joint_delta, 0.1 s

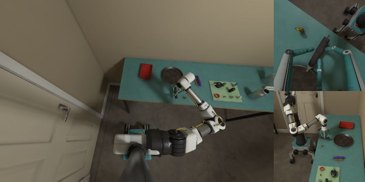R joints 32 64 -33 117 70 -100 -50, 479 -402 906, 0 0 -100, 3 100 0, 45, tips 0 -29 200, 25 15 200, -25 14 199. Torso joints 401. Base. Camera 48 -10 1903, 41 1 -91, 1 -100 -1

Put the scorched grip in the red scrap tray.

R498501499499498503499499t500500500i500500500m500500500
